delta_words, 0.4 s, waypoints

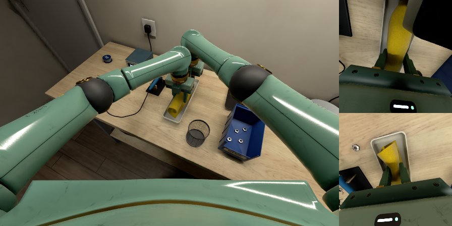R 99 488 490, 5 100 -2, 90 -5 -43, 22. L 50 487 387, 8 100 -3, 91 -9 -42, 41. Base. Head 0 58. Camera 547, 0 85 53, 100 0 0

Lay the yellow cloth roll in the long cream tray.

R left 1 down 2 away 2 ccw 1 tipleft 1 close 3 L left 2 down 1 tipleft 1 close 4 B500500500 E501500
